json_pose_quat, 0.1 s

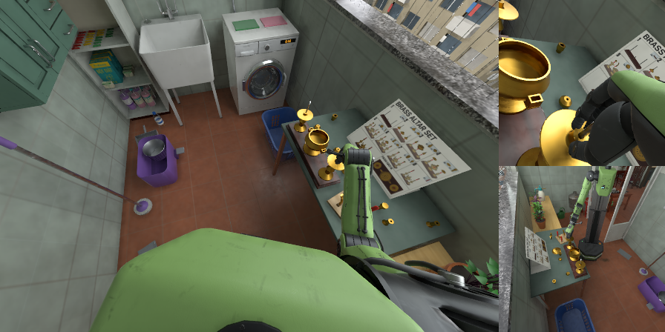R 571 -320 228, 7 -2 -100, 90 -43 7, 13, tips 15 34 124, 24 62 124, 6 63 125, -10 43 56. Base. Camera 114 11 886, 47 9 -88, 18 -98 0
{"arm": {"position": [0.571, -0.320, 0.228], "rotation": [0.027, 0.847, 0.531, 0.025], "gripper": 0.013, "thumb": [0.015, 0.034, 0.124], "index": [0.024, 0.062, 0.124], "middle": [0.006, 0.063, 0.125], "ring": [-0.010, 0.043, 0.056]}, "base": [0.000, 0.000, 0.000]}

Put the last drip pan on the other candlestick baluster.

{"arm": {"position": [0.570, -0.319, 0.209], "rotation": [0.028, 0.842, 0.538, 0.030], "gripper": 0.000, "thumb": [0.017, 0.055, 0.116], "index": [0.022, 0.052, 0.121], "middle": [0.006, 0.054, 0.121]}}
